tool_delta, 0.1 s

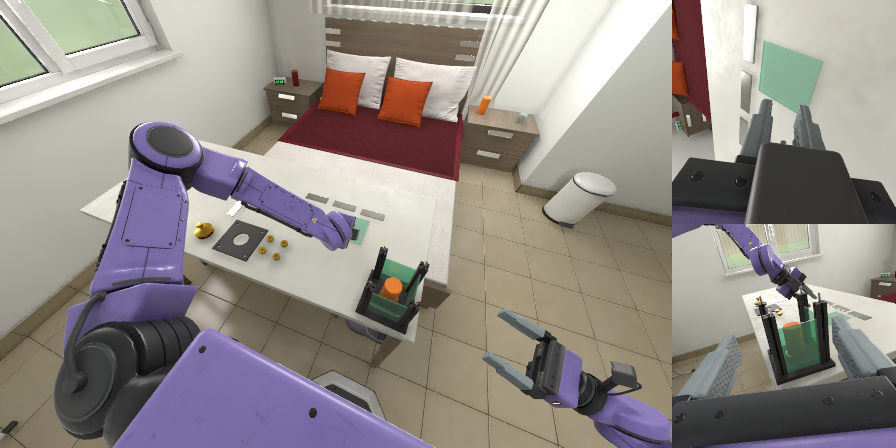R 330 499 115, -77 -4 63, 63 0 77, 94. L 41 585 452, 24 76 60, -28 65 -71, 26. Base. Camera 688, 0 77 63, 100 0 0

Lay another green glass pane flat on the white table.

R500500500 L510470454479500501501 B500500500
